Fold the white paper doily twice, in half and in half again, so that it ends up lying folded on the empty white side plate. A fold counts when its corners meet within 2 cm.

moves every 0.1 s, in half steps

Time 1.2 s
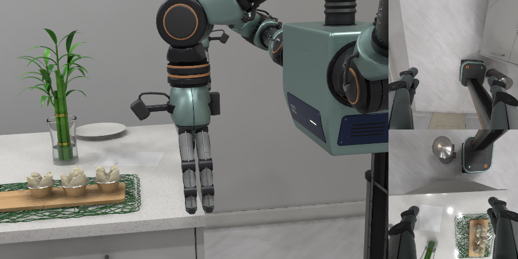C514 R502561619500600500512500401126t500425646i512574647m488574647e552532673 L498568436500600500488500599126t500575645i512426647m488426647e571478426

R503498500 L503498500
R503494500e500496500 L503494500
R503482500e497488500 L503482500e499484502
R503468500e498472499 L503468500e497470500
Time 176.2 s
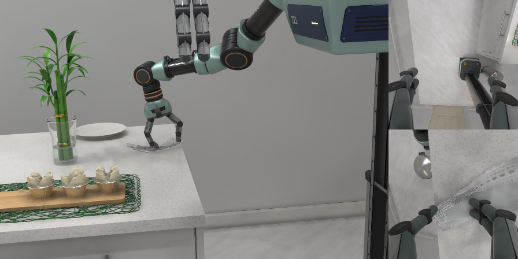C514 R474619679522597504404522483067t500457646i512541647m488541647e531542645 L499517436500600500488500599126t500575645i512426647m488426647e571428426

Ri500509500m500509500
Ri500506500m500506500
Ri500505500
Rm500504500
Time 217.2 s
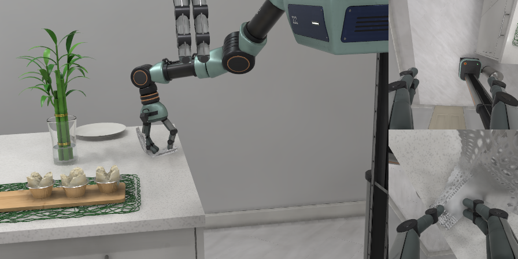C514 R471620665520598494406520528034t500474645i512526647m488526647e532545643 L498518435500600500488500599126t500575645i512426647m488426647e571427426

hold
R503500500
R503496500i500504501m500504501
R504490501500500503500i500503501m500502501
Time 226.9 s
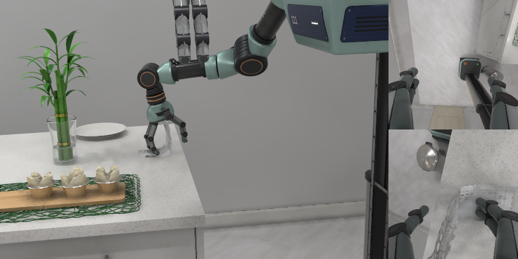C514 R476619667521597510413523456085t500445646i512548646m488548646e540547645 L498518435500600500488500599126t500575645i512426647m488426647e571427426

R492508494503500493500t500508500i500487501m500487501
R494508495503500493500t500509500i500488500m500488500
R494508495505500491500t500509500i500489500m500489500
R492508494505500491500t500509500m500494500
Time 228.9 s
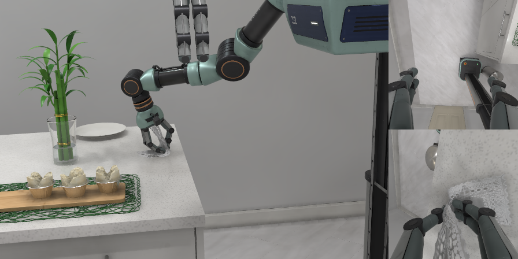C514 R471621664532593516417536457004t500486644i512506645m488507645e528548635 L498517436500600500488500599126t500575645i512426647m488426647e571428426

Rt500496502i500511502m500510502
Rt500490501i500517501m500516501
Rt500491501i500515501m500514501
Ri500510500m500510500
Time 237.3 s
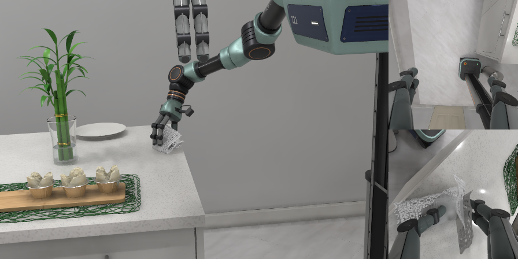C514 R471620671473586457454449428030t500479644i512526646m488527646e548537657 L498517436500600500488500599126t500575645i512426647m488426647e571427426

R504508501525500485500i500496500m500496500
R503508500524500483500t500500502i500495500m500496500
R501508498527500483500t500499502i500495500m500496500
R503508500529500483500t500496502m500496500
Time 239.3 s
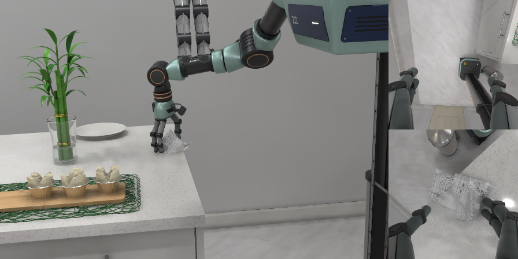C514 R476620679508599513447515417095t500448646i512562644m488560645e546543652 L498517436500600500488500599126t500575645i512426647m488426647e571427426

Rt500499500i500503500m500494501
Ri500500501m500493501
Ri500497502m500492502
Ri500496502m500492501
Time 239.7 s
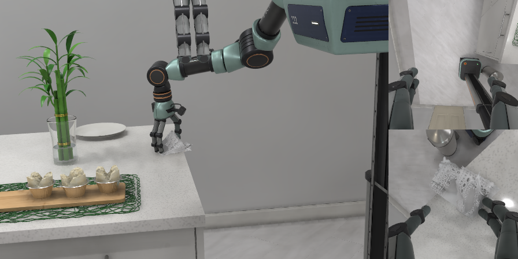C514 R476620678508599513447515417093t500448646i512561645m488555646e546543652 L498518436500600500488500599126t500575645i512426647m488426647e571427426

Ri500494502m500493501
Ri500493502m500494501
Ri500492502m500495501
Ri500491501m500496500
Ri500491501
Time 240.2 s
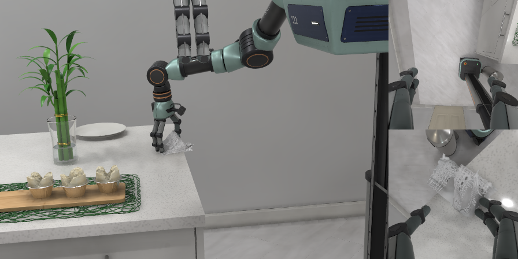C514 R476620678508599513447515417087t500447646i512555646m488549647e546543652 L498518435500600500488500599126t500575645i512426647m488426647e571427426

Ri500491501m500500499
Rm500503500
Ri500493501
hold
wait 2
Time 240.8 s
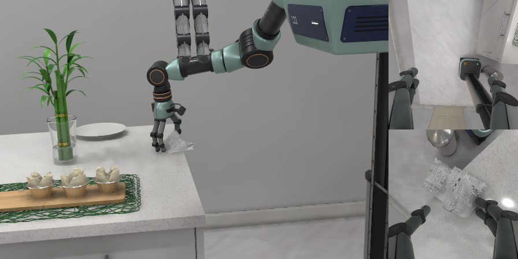C514 R476620678508599513447515417085t500447646i512549646m488551647e546543652 L498518435500600500488500599126t500575645i512426647m488426647e571427426

Ri500498501m500501500
R502504501t500502500i500497501m500499500
R492504501503498497500t500505500i500495500m500497500
R477506497503496497500t500508500i500494500m500495500
R461506491500494500500t500509500i500493500m500493500
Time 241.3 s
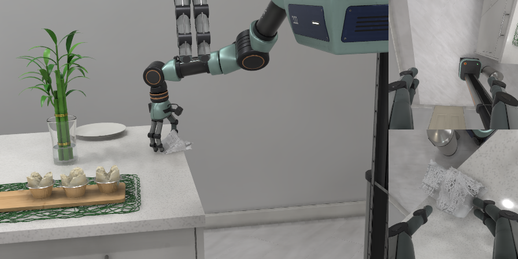C514 R472620678509599513449516416074t500453646i512543646m488546647e542544649 L499517436500600500488500599126t500575645i512426647m488426647e571427426

R449506487500492503500
R440506485502488501500t500507499i500495500m500495500
R440504485500486500500
R443504485499488502500t500501500i500502501
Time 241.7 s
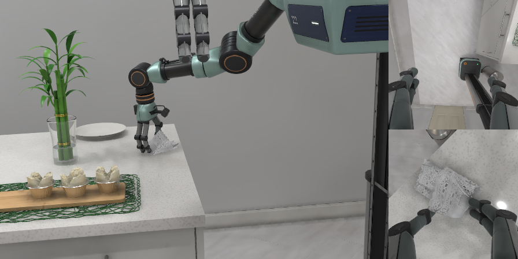C514 R460621675507599512456514411059t500461645i512536646m488539646e530544642 L498518436500600500488500599126t500575645i512426647m488426647e571427426

R452504487500490503500t500500501i500500501m500499500
R465504490502492501500t500501501i500502501
R478504492m500499500
R491502495t500501500i500504501
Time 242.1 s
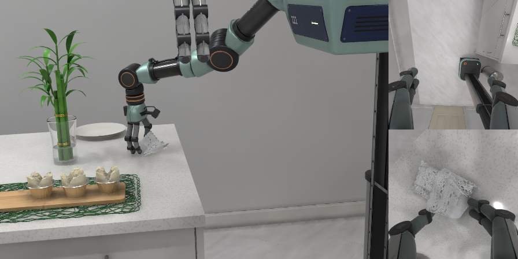C514 R453621673505599512460513409057t500461646i512534646m488537646e521542637 L498518435500600500488500599126t500575645i512426647m488426647e571428426

R498500499i500505501m500500501
R500498500
R502496501i500506501
R503494500
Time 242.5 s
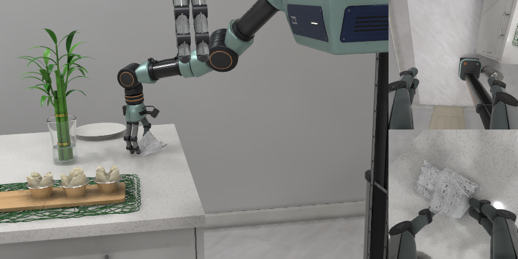C514 R453620673505599512460513409059t500461646i512538647m488538647e521542637 L498517436500600500488500599126t500575645i512426647m488426647e571428426

R503488500499500502500
R498472499493500502500
R496454499488500506500t500497500i500504500m500503500
R499434502484504507500i500501500
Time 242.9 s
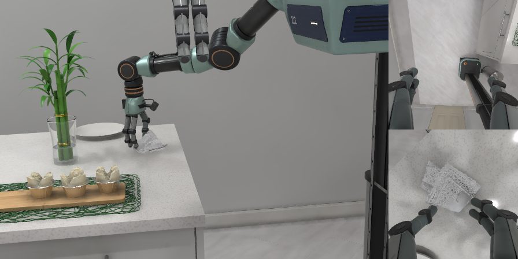C514 R452613673503600506459506409063t500460646i512542647m488539647e522541640 L498518436500600500488500599126t500575645i512426647m488426647e571427426

R508420506480510509500t500494500i500503500m500506500
R517420511478518511500t500495500
R527432511480526509500t500494500i500504500m500506500
R529458505483528512500
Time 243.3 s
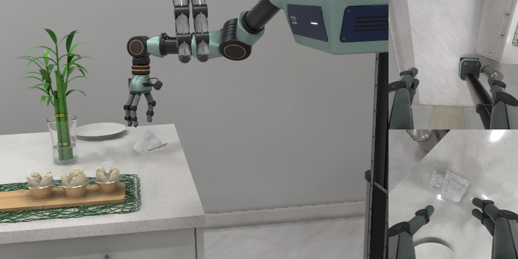C514 R455598675495600492446491416073t500454646i512544647m488545647e532536651 L498517436500600500488500599126t500575645i512426647m488426647e571428426

R526482500486530511500t500496500i500505500m500505500
R525494497488530511500
R524498496488528511500t500496499i500505499m500504499
R525500497487528513500
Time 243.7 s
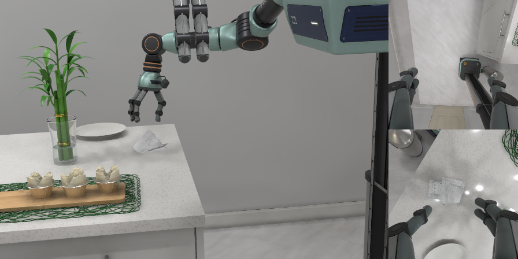C514 R459597674485598487433480429080t500451646i512548647m488548647e544531660 L498517436500600500488500599126t500575645i512426647m488426647e571427426

R525502497487530513500t500496500i500504500m500504500
R524506496488530511500i500503500m500503500
R521510496488528511500t500496500i500504500m500504500
R518514497488528511500t500497500
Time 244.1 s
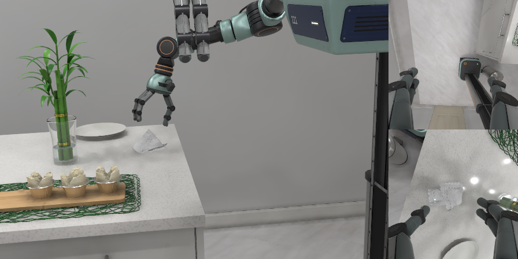C514 R464600673472594483420467450090t500446645i512553647m488553647e554522668 L498517436500600500488500599126t500575645i512426647m488426647e571427426

R515512497490526510500
R510506498
R506500499497504503500
hold
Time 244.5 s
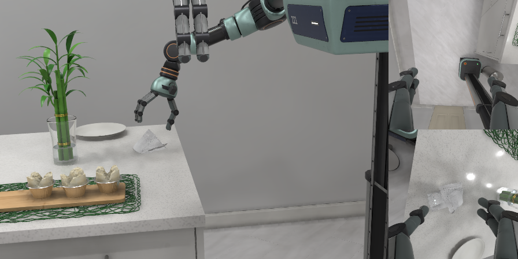C514 R465601673466593483417462459092t500444645i512554647m488554647e557517670 L498517436500600500488500599126t500575645i512426647m488426647e571427426

hold
R487522500503500497500
R470550496505502494500
R460562486505502491500
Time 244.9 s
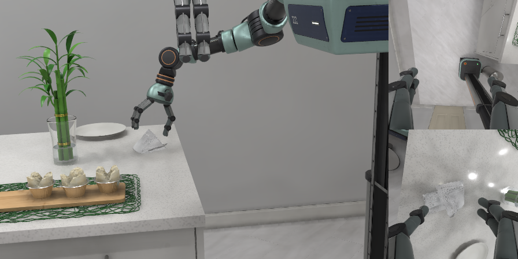C514 R461608673469594484416465459092t500444645i512554647m488554647e554528664 L498517436500600500488500599126t500575645i512426647m488426647e571427426

R459558480506500489500t500502500i500498500m500499500
R466550478507498488500
R475540483510500485500t500503500m500498500
R488528490510500485500
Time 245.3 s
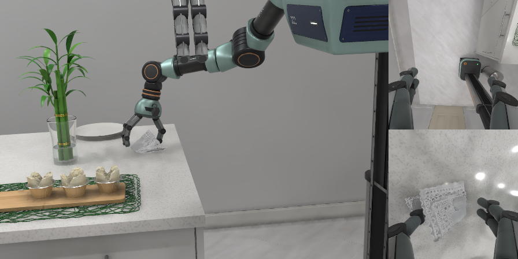C514 R454619670479597489413476457089t500446645i512553647m488553646e540542650 L498518436500600500488500599126t500575645i512426647m488426647e571427426

R498518496509500486500t500505500i500496500m500496500
R504518498507500485500t500504500i500495500m500495500
R506518499508500483500t500505500i500493500m500493500
R507516501507500485500t500508500
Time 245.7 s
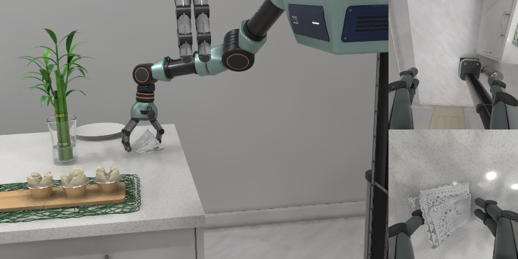C514 R454621670491599495411490456078t500452645i512547646m488547646e532543645 L499517436500600500488500599126t500575645i512426647m488426647e571427426

R510514500505500491500t500508501i500493500m500493500
R512510502500500500500t500508501
R513506503497502507500t500507501i500494500m500494500
R515504504490502515500t500504500i500495500m500495500
